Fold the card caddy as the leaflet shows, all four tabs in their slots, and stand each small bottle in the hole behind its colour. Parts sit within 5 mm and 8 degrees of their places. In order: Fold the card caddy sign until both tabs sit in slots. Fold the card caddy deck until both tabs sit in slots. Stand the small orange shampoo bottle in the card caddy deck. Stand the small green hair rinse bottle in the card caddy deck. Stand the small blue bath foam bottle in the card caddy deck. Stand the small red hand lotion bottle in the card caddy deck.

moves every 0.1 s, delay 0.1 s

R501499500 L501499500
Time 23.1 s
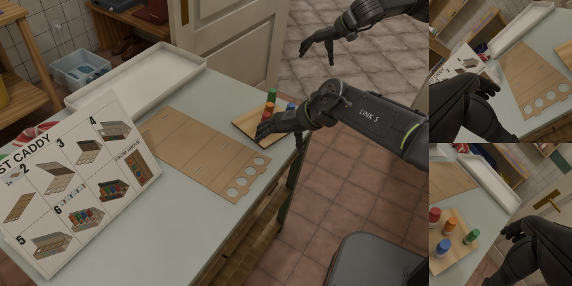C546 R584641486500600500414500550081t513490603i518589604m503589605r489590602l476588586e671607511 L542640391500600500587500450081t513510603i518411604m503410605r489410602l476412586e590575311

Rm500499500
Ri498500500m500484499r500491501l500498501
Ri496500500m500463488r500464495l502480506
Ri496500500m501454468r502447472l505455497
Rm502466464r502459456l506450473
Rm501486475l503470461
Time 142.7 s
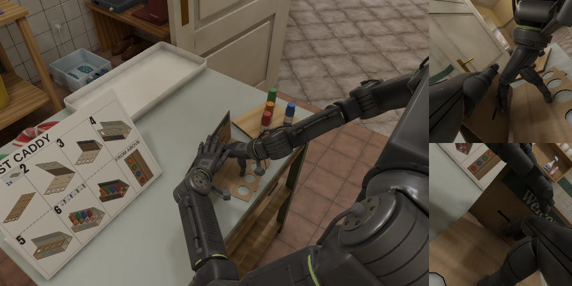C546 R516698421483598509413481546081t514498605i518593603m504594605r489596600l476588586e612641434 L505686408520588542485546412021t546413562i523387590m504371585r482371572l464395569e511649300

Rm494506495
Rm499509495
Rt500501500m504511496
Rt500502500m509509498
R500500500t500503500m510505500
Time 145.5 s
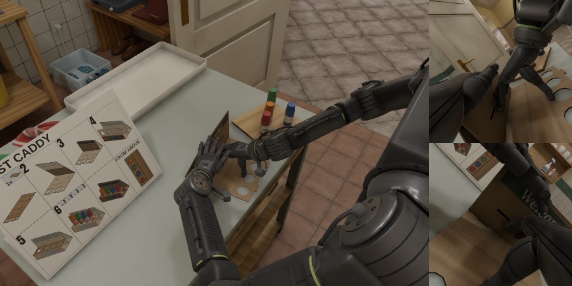C546 R516698421481598509414479546081t514492603i519597601m508600601r488600598l476588586e612641434 L505687408520588543485546413021t546413562i523387590m504371585r482371572l463393565e512649300

hold
hold
R499501502501501501500 L503503500
L503502500
L503500500
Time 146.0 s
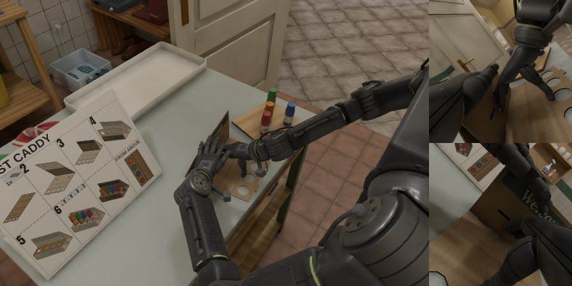C546 R516698420481598510414479546081t513493603i519597601m501601600r488600598l476588586e613641434 L505687408520588543485546412021t546413562i523387590m504371585r482371572l463393565e512649300

R499502502501501502500m505501501 L503499500
Rm507500502
Rm509499502
Rm507503501
Rm502507498r500501500
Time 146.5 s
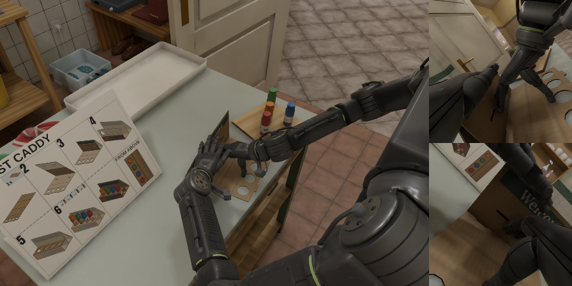C546 R515698421480597510414477546081t514490603i519597601m508598603r488600598l476588586e613642433 L505686408520588542485546412021t546413562i523387590m504371585r482371572l463394568e511649300

Rm496510495
hold
Rt500499500i500506497m501508498r500504498
Rt501499500m504507498r499505496
Rm506507497r499507495
Ri501506496m507511495r499507495
Ri500506496m507513493r499507496
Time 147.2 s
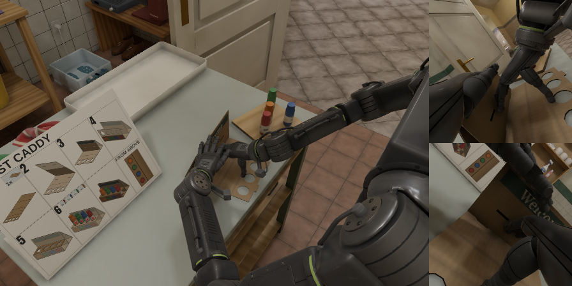C546 R516698421480597510414477546081t513491603i519600599m508600604r488602597l476588586e613642433 L505686408520588542485546412021t546413562i523387590m504371585r482371572l463394568e511649300

Ri500506496m505513493r499505498
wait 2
R499502501501499501500i499501499m498503499r500498501
Ri498503498m496505498r500495502
Rm495507497r500494502
Ri499505497m494509497r500498501
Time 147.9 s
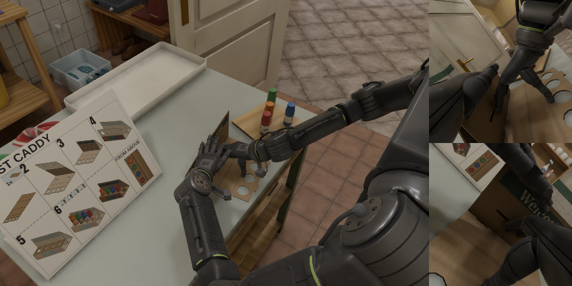C546 R516698421480597510414477546081t513492604i520601598m510602603r488603597l476588586e613642433 L505686408520588542485545412021t546413562i523387590m504371585r482371572l464395569e512649300

Ri500506496m495510496r500502500
Rm497512495r500503499
Ri502506496m499515492
L502503500
L502504500
L502505499
L502506499
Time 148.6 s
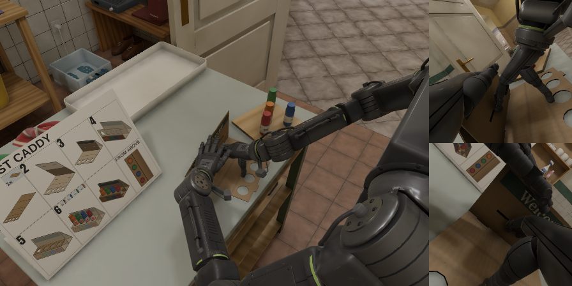C546 R516698421480597510414477546081t513493604i519603597m508603604r488602597l476588586e613641433 L506686408520588542485546412021t546413562i523387590m504371585r482371572l464394568e512649300

L502507499
L502508499
hold
hold
hold
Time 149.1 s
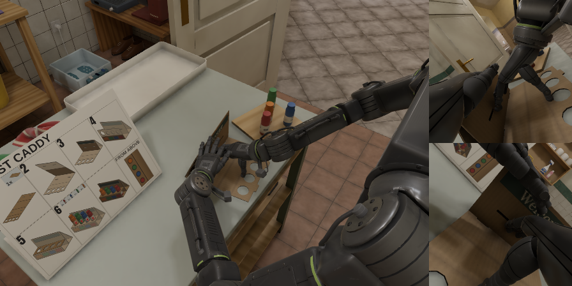C546 R516698421480597510414477546081t514493604i519604597m508603603r488603597l476588586e613641433 L506687408520588543485546413021t546413562i523387590m504371585r482371572l464392565e512649300

hold
R500500501
R502498500
R504496499
R506494498i499498501m501501499
R508492496i498494504m503500499
R509493495i499496502m505498499e506496504
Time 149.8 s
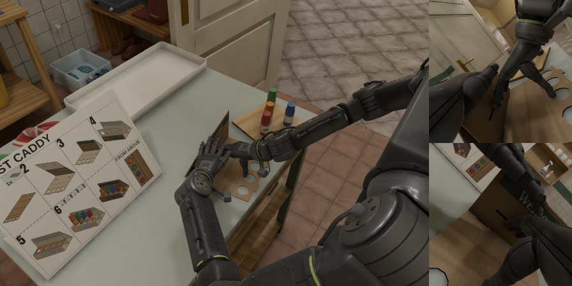C546 R517696420479597511414477546081t514491603i520605596m508607601r488603597l476588586e614641434 L505687408519588543484546413021t546413562i523387590m504371585r482371572l465392565e512649300

R510494495m499499500
R509496496i500501499m496500500
Rm495501500
Rm496501500
R501499499
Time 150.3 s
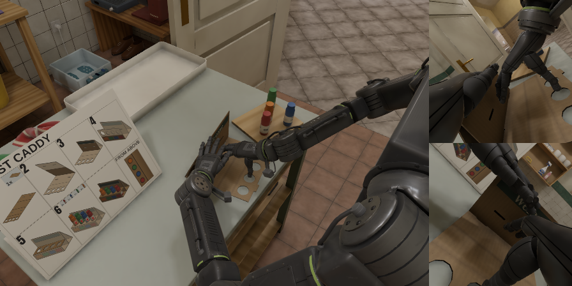C546 R520695419479597511414476546081t514490603i519600599m505606601r488603597l476588586e617640435 L506688408519588543484546413021t546413562i523387590m504371585r482371572l465392565e512649300

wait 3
L502503499
L502501499
L502499499
L501497500e495497500
L501495500
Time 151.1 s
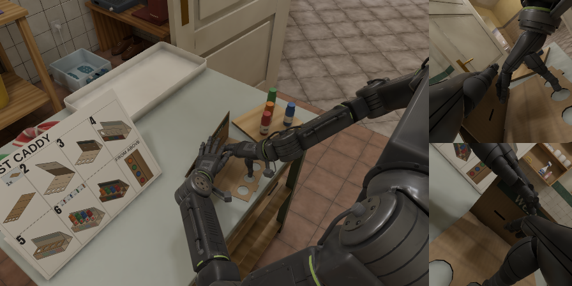C546 R520695419479597511414477546081t514490603i519600599m504607601r488603597l476588586e617640435 L506687408520588543485546412021t546413562i523387590m504371585r482371572l465393566e512649299

L501494499
L502493499
L502492499
L502492499
L501492499
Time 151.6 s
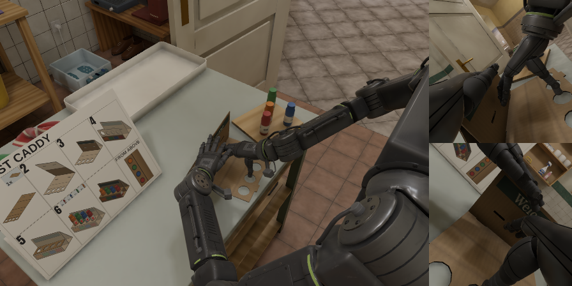C546 R520695419479597511414477546081t514490603i519600599m504607601r488603597l476588586e617640435 L506685408520589542485545412021t546413562i523387590m504371585r482371572l466397571e510648299

hold
hold
hold
hold
R501503499 L499493498
R501507498 L498487497
